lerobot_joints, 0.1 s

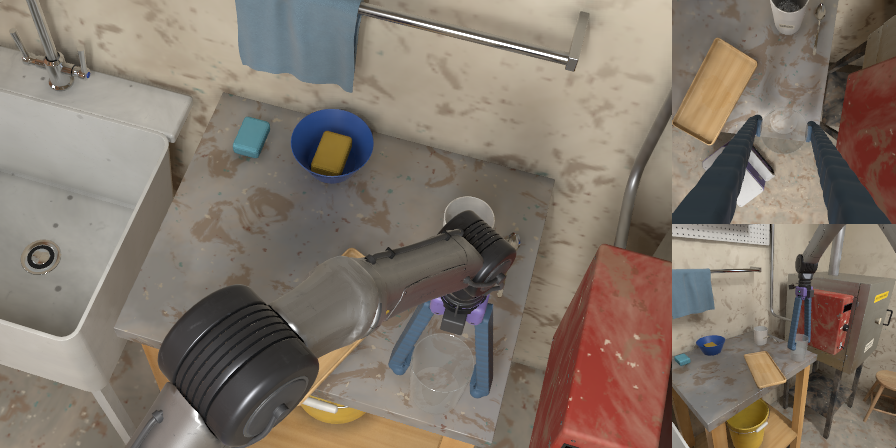R joints 76 42 85 0 52 -30, 224 -765 101, 0 -1 -100, -71 -71 1, 108. Torso joints 230. Camera -222 -311 1634, 44 -24 -87, -46 -89 1
{"j1.pos": 75.7, "j2.pos": 42.5, "j3.pos": 84.9, "j4.pos": -0.2, "j5.pos": 52.3, "j6.pos": -30.5, "grip.pos": 57, "t1.pos": 230.0}

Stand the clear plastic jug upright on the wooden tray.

{"j1.pos": 75.6, "j2.pos": 41.6, "j3.pos": 84.4, "j4.pos": -0.2, "j5.pos": 53.8, "j6.pos": -30.4, "grip.pos": 52, "t1.pos": 230.0}
